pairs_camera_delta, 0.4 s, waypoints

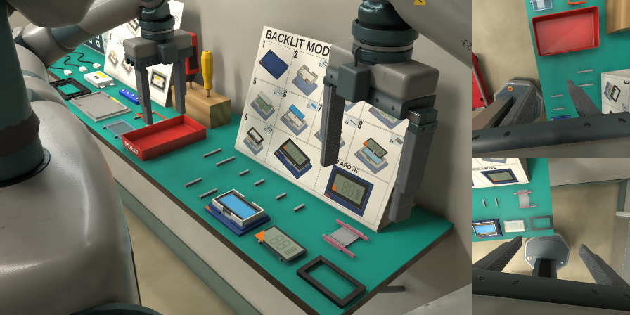R 161 30 580, 1 86 50, 43 45 -78, 128. L -154 -96 968, -1 85 53, 78 -32 53, 70. Camera 550, -1 -86 -50

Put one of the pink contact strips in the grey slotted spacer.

R: position x=+0 y=+0 z=+5 rotation rx=-0.1 ry=+0.9 rz=+0.5 grip=-40 | L: position x=-20 y=-14 z=+20 rotation rx=-0.8 ry=+0.2 rz=-1.3
